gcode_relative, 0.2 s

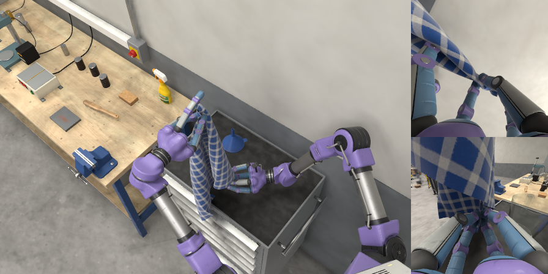R 700 -284 128, 80 59 -14, 35 -64 -69, 0, tips 0 -9 181, 14 2 182, 2 9 183, -13 -2 181. L 726 -199 642, -1 -100 -4, 100 -1 9, 0, tips 0 10 182, 116 0 177, 0 -8 183, -116 0 177. Camera 166 390 1640, 40 -43 -81, -80 -60 -7

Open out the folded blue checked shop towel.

T1 G91 G1 X-8.5 Y0.2 Z8.7 A-3.5 B-2.2 C5.4 S0.0
T2 G91 G1 X0.6 Y-2.7 Z-1.0 A-0.4 B0.3 C0.5 S0.0
